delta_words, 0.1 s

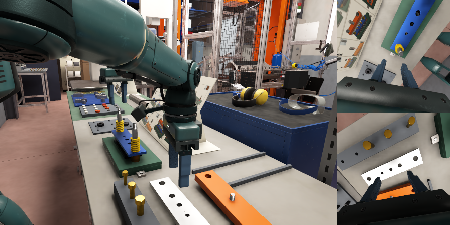R 24 246 429, 0 100 0, -24 0 97, 70. L -190 168 805, 0 100 0, -75 0 -66, 40. Base. Camera 337, 0 25 97, 100 -1 0

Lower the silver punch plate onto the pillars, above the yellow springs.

R right 2 down 5 near 6 cw 23 L left 14 up 11 away 48 tipaway 0 B500500500
